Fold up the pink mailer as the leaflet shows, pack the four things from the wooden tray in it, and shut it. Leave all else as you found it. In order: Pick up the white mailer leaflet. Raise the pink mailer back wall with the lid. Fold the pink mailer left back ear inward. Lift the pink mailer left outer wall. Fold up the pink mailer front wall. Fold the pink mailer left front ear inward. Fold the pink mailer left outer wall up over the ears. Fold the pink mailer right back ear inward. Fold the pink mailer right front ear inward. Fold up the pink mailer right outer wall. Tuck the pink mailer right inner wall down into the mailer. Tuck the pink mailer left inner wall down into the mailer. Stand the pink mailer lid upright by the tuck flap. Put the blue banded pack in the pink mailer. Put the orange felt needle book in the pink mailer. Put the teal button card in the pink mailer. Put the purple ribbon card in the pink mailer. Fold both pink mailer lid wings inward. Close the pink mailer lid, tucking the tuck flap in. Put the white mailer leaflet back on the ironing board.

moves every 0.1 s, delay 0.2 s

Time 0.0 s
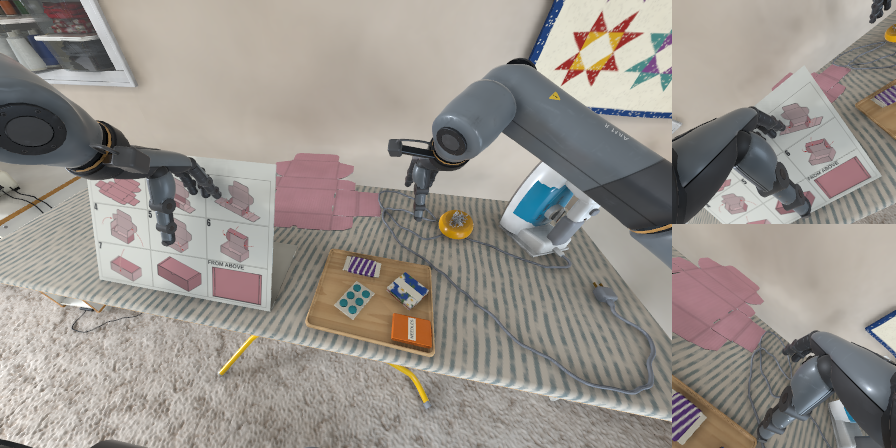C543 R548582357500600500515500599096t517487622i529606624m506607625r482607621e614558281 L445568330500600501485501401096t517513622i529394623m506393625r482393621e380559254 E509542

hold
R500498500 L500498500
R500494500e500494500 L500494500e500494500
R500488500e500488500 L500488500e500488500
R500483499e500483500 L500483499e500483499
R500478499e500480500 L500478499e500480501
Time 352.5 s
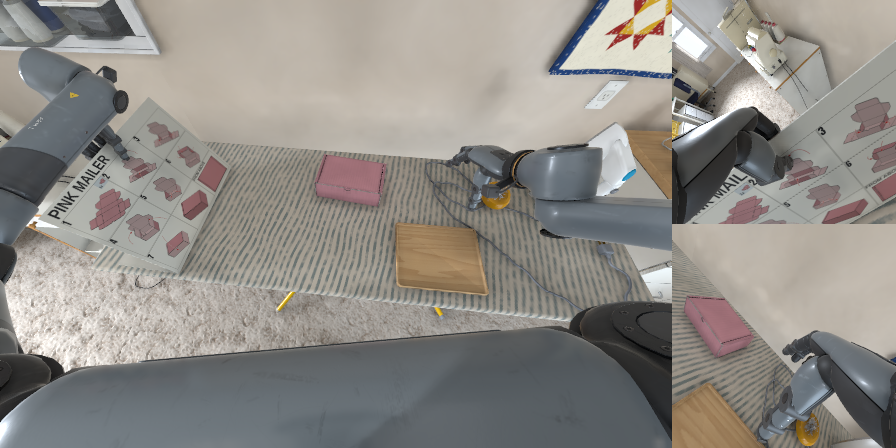C559 R580615343498599514485486598096t517487622i529606623m506607625r482607621e628525248 L367616368521598497597479485000t517460621i524446623m506447624r487446621e391571274 E495559

hold
L509495498
L518490497
L522486497e497496497
L522484496
L521481496
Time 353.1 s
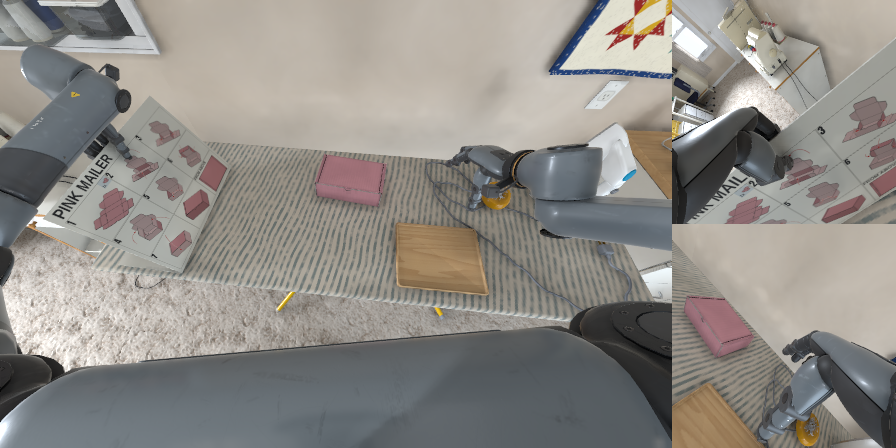C560 R580615343498599513485486598096t517487622i529606623m506607625r482607621e628525248 L372613367520598497597479485000t517460621i524446623m506447624r487447620e390570273 E495559

L520478497i499511495r500504498
L516472498
L512468498t503474488i499513494m500510495r500501500
L513472495500504500500
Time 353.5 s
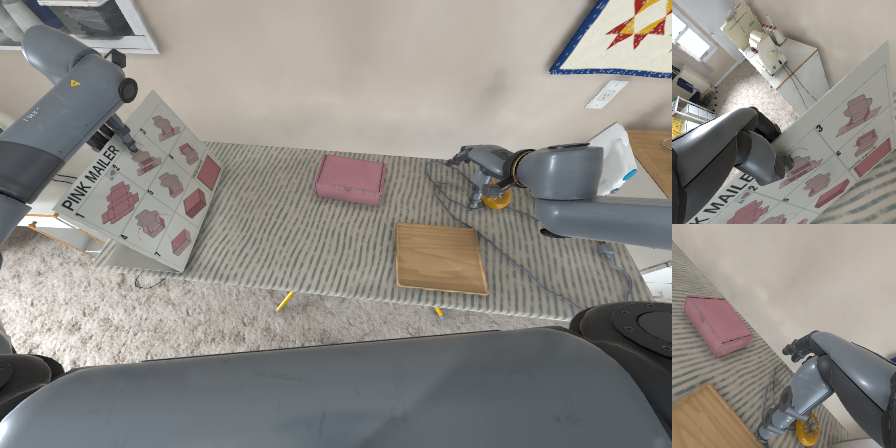C560 R580615343498599514485486598096t517487622i529606623m506607625r482607621e628525248 L381605366520598497597480485000t518460622i524446623m506448623r487450619e389568273 E495559

L518479491500509500500
L524488487499513499500
L528493485499517499500
L529496485500518500500e492498485
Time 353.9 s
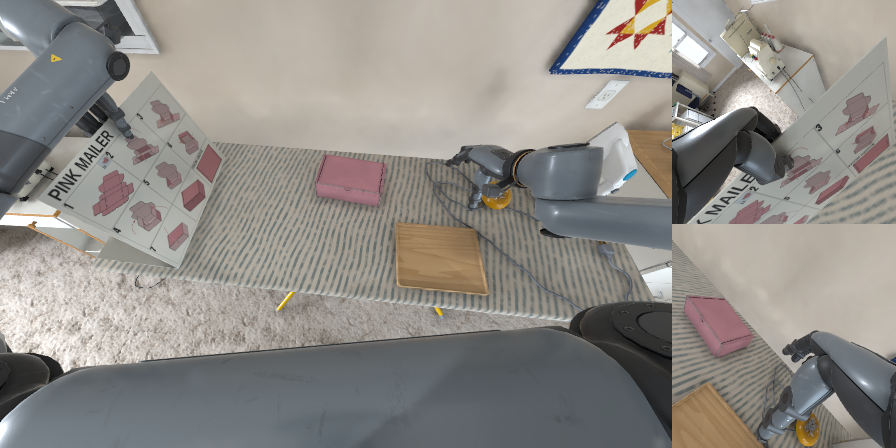C560 R580615343498599513485486598096t517487622i529606623m506607625r482607621e628525248 L388594363520598496595480477000t518460622i524446623m506448624r487449620e388566271 E495559

L530496485500518500500e493498486
L530496485499518499500e494498488
L531496485499518499500e495499489
L530496485500518500500e496498491
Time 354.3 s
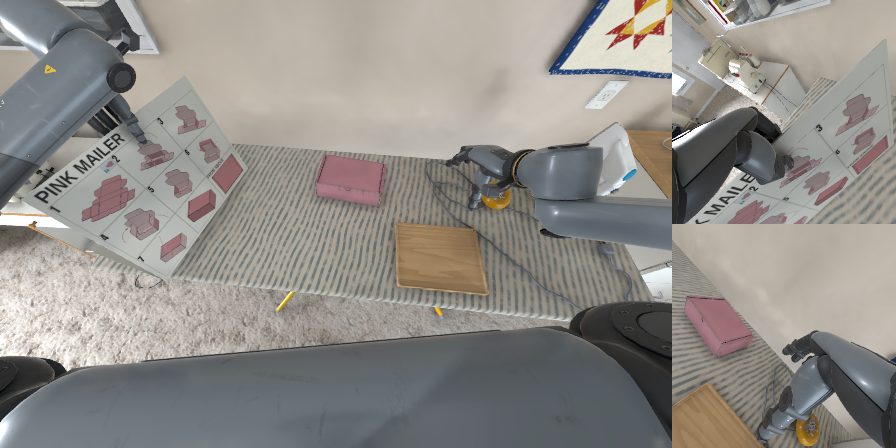C559 R580615343498599513485486598096t517487622i529606623m506607625r482607621e628525248 L401593357517598490585480452000t518460622i524446623m506448624r487450620e385566265 E495559

L530496485500518500500
L530496484499517499500
L530496484499517499500
L530496485500518500500
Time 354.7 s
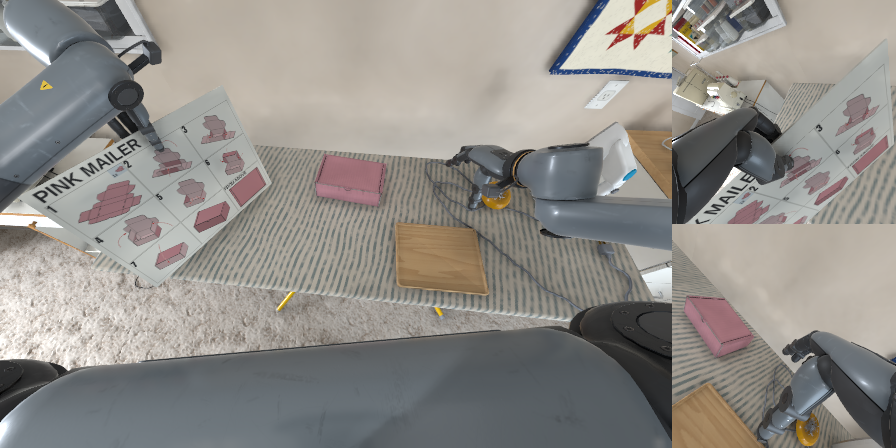C559 R580615343498599513485486598096t517487622i529606623m506607625r482607621e628525248 L414592350514598486569480430000t518460622i524446623m506448624r487450620e383565261 E495559

L530496485500518500500
L530496485499517499500
L531496485499517499500i499514493m500511494
L536498486500517500500
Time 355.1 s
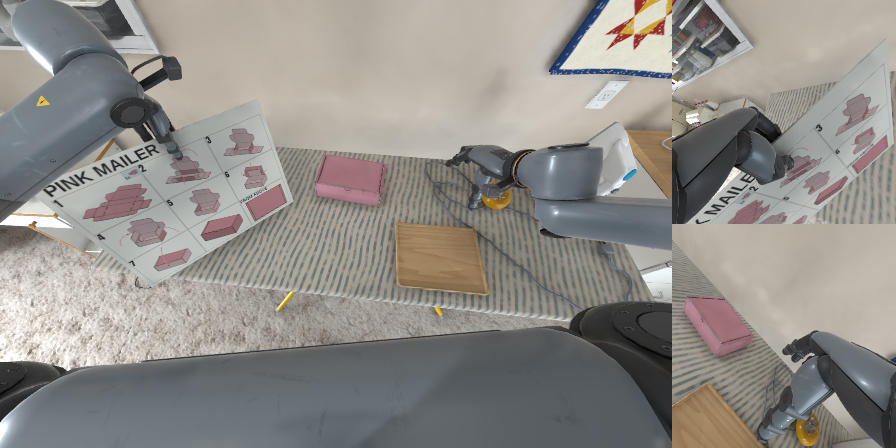C560 R580615343498599513485486598096t517487622i529606623m506607625r482607621e628525248 L427590343509598482548480415000t518460622i524446623m506448624r487450620e382566260 E495559

L542500487500515500500
L545502488500514499500
L546502489500514499500
L546502489499514500500
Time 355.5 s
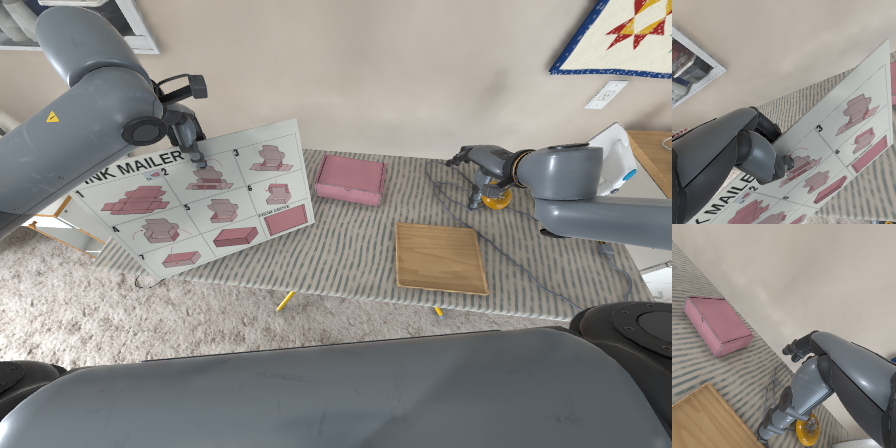C559 R580615343498599514485486598096t517487622i529606623m506607625r482607621e628525248 L444590337505598480526480406000t518460622i524446623m506448624r487450620e385568265 E495559

L546502489499514500500
L547502488500514500500
L545503488500514500500
L536507491500511499500
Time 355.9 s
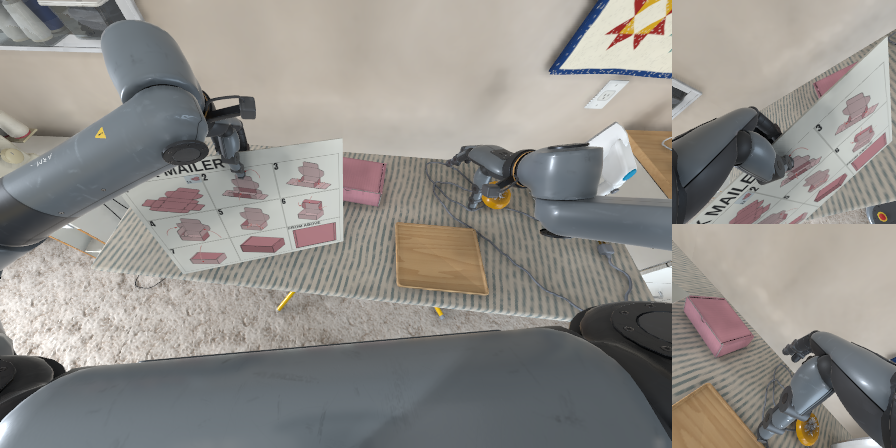C560 R580615343498599513485486598096t517487622i529606623m506607625r482607621e628525248 L464592332500598479505479402000t518460622i524446622m506448624r487450620e392572276 E495559

L526513494500508499500
L513520497
L503523500
L499515500
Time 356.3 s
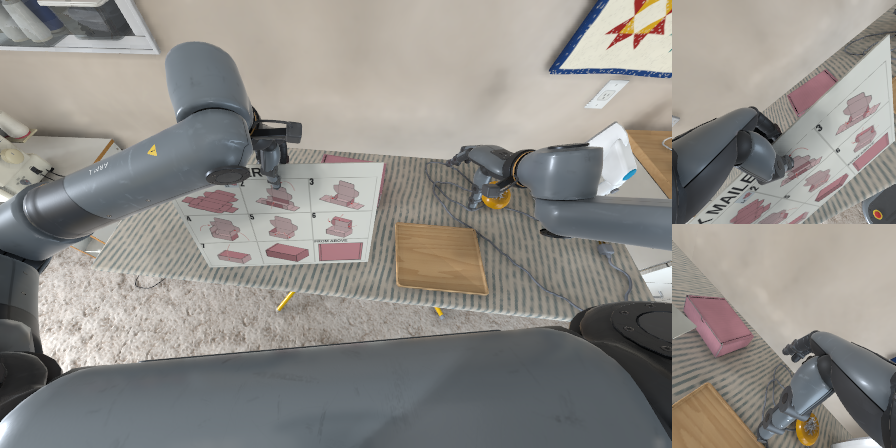C560 R579615343498599513485486598096t517487622i529606623m506607625r482607621e628525248 L478596329497598479490479403000t518460622i524446622m506448624r487450620e397576281 E495559

hold
hold
hold
L501505499500507500500
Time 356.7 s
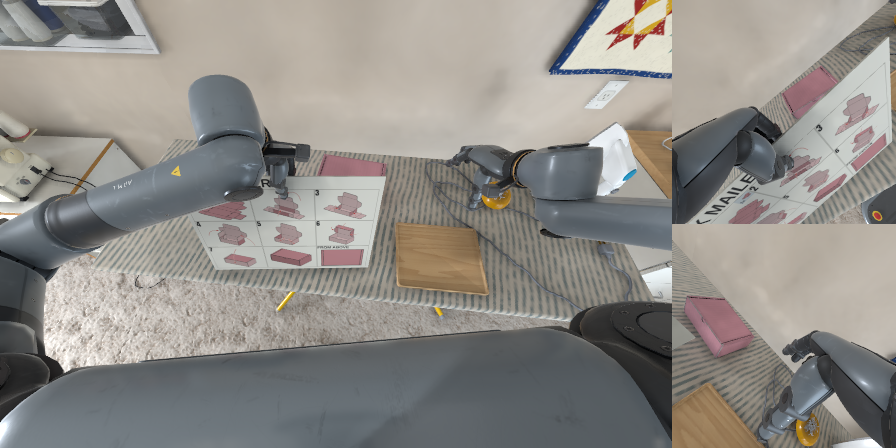C559 R580615343498599514485486598096t517487622i529606623m506607625r482607621e628525248 L479602329498598479490479403000t518460622i524446622m506448624r487450620e397577279 E495559

L500512497500513500500
L499514498500510500500t503475488i499515493r500500501
L499513500
L501511506
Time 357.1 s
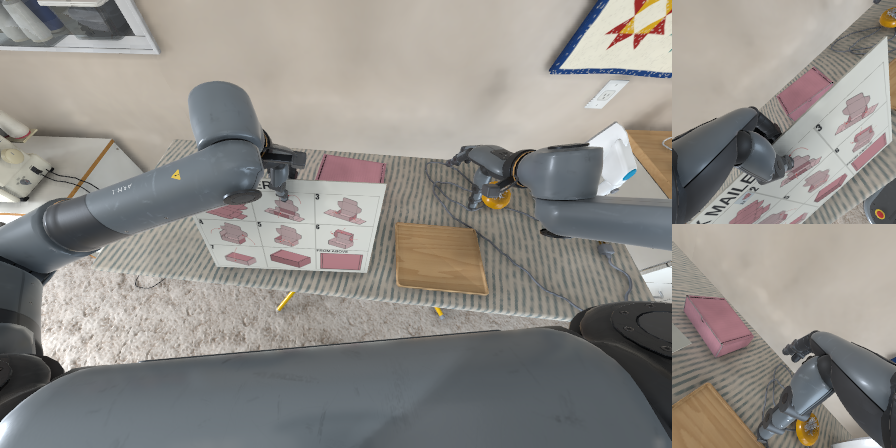C560 R580615343498599513485486598096t517487622i529606623m506607625r482607621e628525248 L479606328495598480479479405000t518460622i524446622m506448624r487450620e395578277 E495559

L503508512r500503499
L503506515e504499506
L502506516e504499506
L502506516e505501506
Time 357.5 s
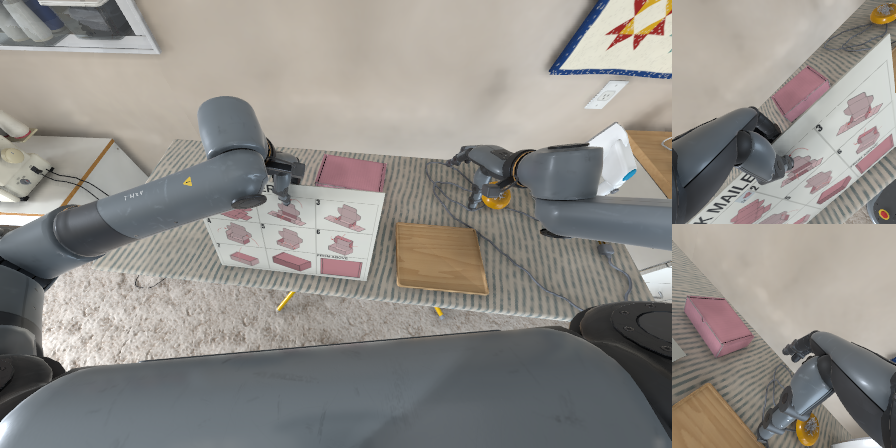C559 R580615343498599514485486598096t517487622i529606623m506607625r482607621e628525248 L479610332495598479477479405000t518460622i524446622m506448624r487449621e397579278 E495559

L501506514e505502505
L501506513e504502504
L501506513e504502504
L501506513e504502504
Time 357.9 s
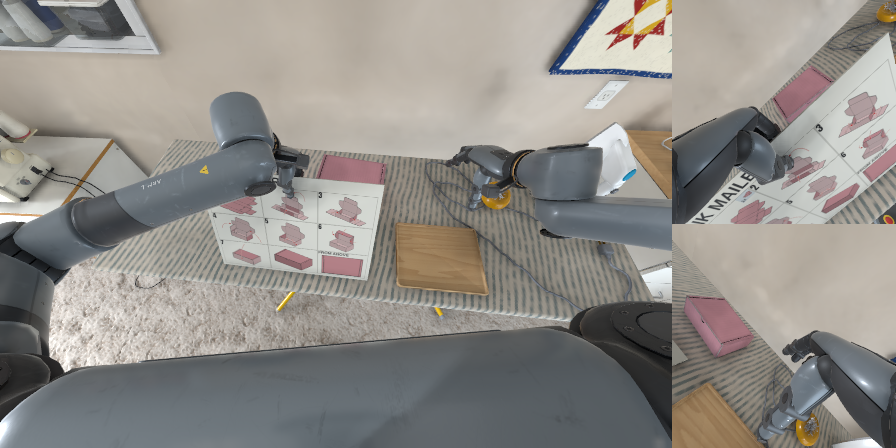C559 R580615343498599514485486598096t517487622i529606623m506607625r482607621e628525248 L480613339495598479477479405000t518460622i524446622m506448624r487449621e399580281 E495559

L501506512e504502504
L501504507e502501502
hold
hold
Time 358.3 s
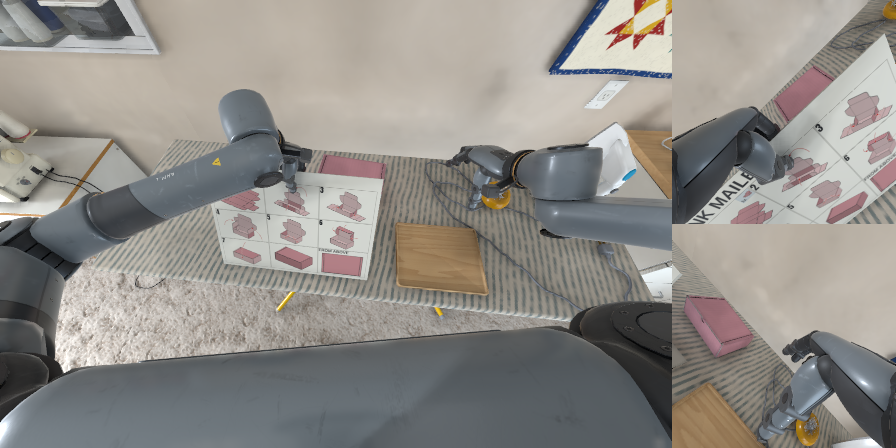C560 R580615343498599513485486598096t517487622i529606623m506607625r482607621e628525248 L480616344495598479477479405000t518460622i524446623m506448624r487449621e401580282 E495559

L500501500
Lt502481492i499511495m500509495
Lt501493498i500504499m500503499r500501500
Lt500501500i500499500m500499500r500499500
Lt500501500i500499500m500499500r500499500
Lt500501500i500498500m500498500r500498500
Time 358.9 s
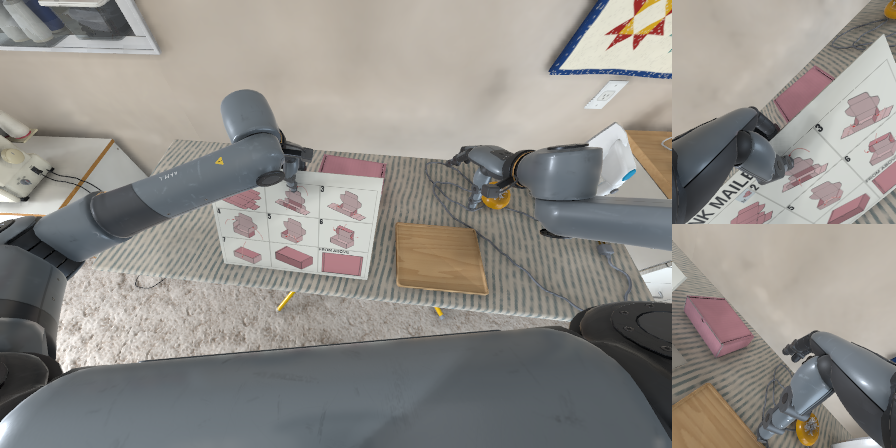C559 R580615343498599514485486598096t517487622i529606623m506607625r482607621e628525248 L481616345495598480477479405000t518461622i524445623m506447625r487448622e401580283 E495559

Lt500502500i500498500m500498500r500497500
Lt500506500i501494500m500493500r499493500
Lt500514501i501487501m500485500r499488500
Lt499518501i502482502r499485500
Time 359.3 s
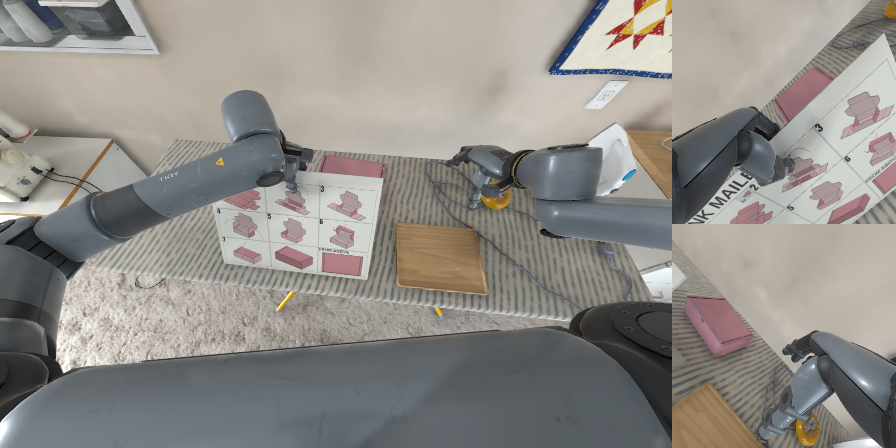C559 R580615343498599514485486598096t517487622i529606623m506607625r482607621e628525248 L481616344495598480477479405004t518464622i524442623m506445625r487445622e401580283 E495559

Lt499514501i501484501m500484500r498483499
Li501492500m500490500
Li500498500
hold
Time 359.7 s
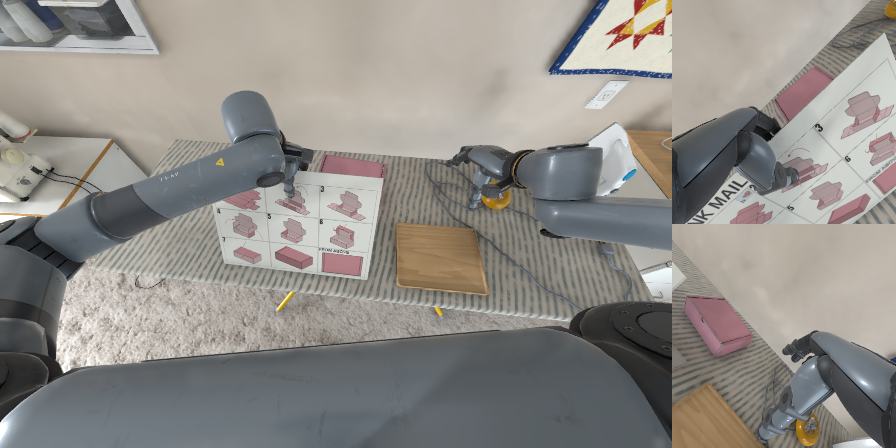C559 R580615343498599514485486598096t517487622i529606623m506607625r482607621e628525248 L481616344495598480477479405040t517481624i526423625m506427625r485427621e401580282 E495559

hold
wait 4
L500498500
L500491504
L500482507
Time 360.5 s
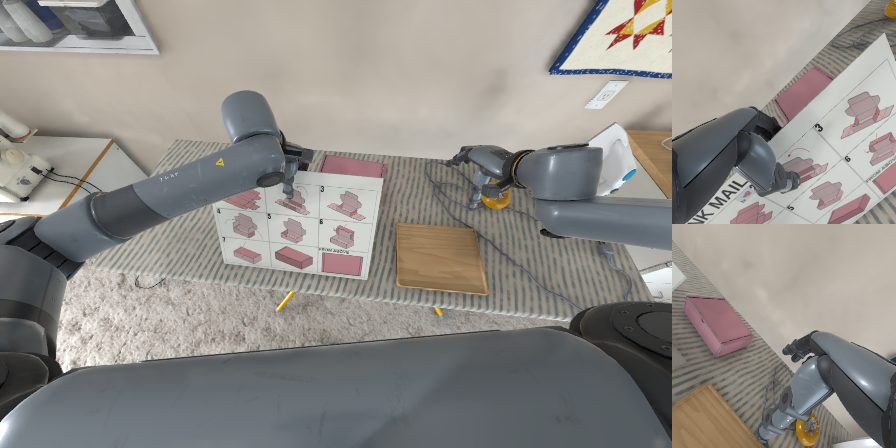C559 R580615343498599514485486598096t517487622i529606623m506607625r482607621e628525248 L481616344495598480477479405044t516483624i526423625m506423625r485423621e401580283 E495559

L500478509
L501478509500499500500
L501474512
L501471514
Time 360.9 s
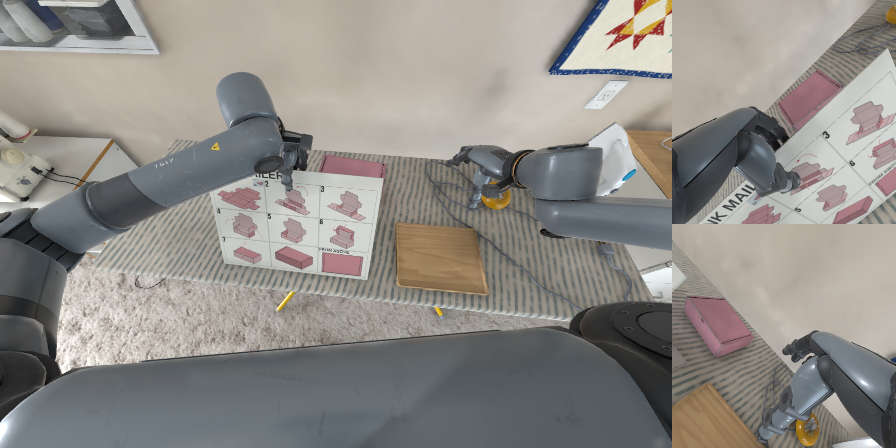C559 R580615343498599514485486598096t517487622i529606623m506607625r482607621e628525248 L481608347495598480478479405044t516483624i526423625m506423625r485423621e403577286 E495559

L501466516
L502462518501499500500t500502500i500499500m500498500r500498500
L502460520501493500500t500507500i501493500m500493500r499492500
L502462519500488500500t500513500i501488500m500488500r499487500
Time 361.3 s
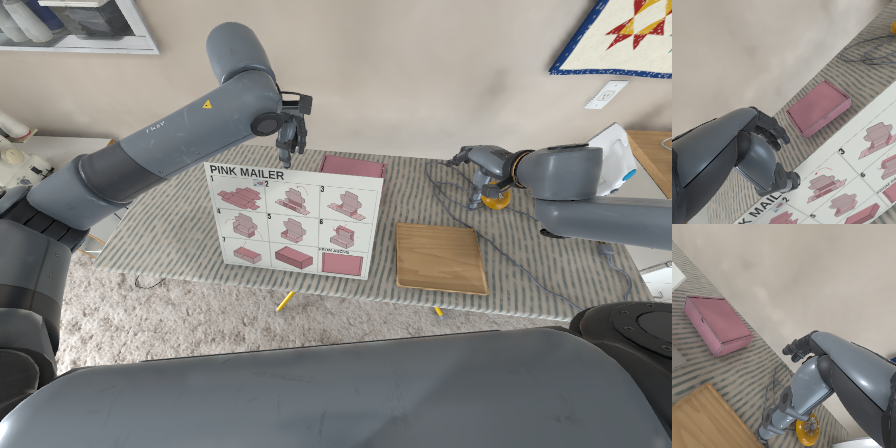C559 R580615343498599514485486598096t517487622i529606623m506607625r482607621e628525248 L481595354495598480479479405044t516483624i526423625m506423625r485423621e407571292 E495559

L501476511500491500500t500516500i502484500m500484500r499485500
Lt500518500i501487501m500483500r499487500
L499499500t501517498i501487500m500483500r499484500
Li501491499m500488500r499490500
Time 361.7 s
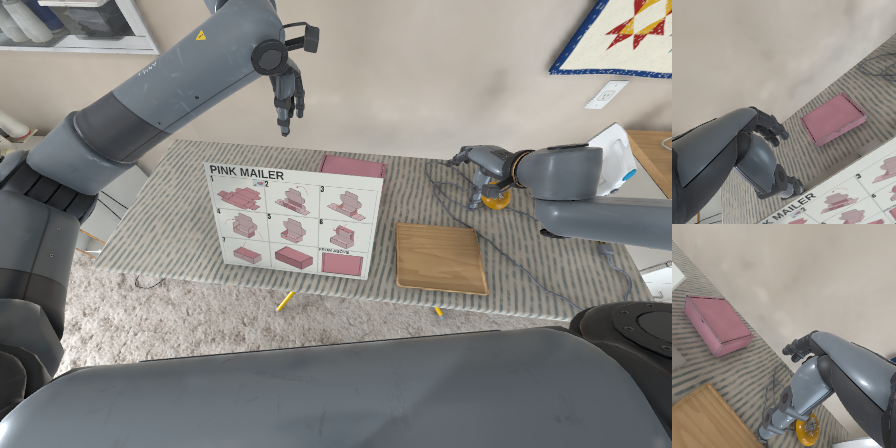C560 R579615343498599514485486598096t517487622i529606623m506607625r482607621e628525248 L482582360498598479490479403074t516498624i528408625m506408625r483408621e411565297 E495559

Li501493498r499494500
Lr500497500
Lt500501500
hold
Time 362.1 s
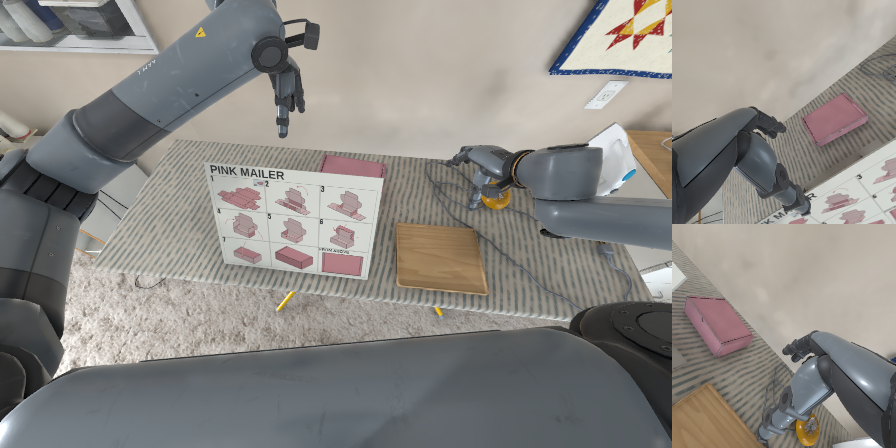C559 R580615343498599514485486598096t517487622i529606623m506607625r482607621e628525248 L482582360498598480490480403096t517512622i529397625m506393625r482395621e411565297 E495559

hold
hold
hold
hold
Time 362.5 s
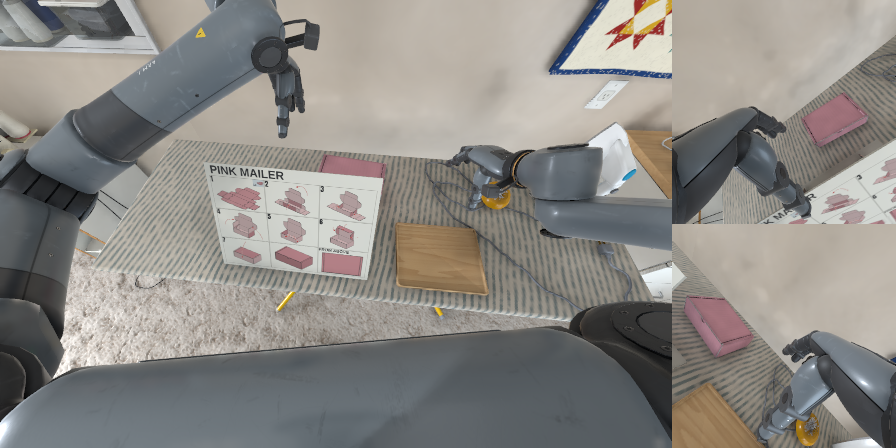C559 R580615343498599514485486598096t517487622i529606623m506607625r482607621e628525248 L482582360498598480490480403096t517513622i529397625m506393625r482393621e411565297 E495559

hold
hold
hold
hold
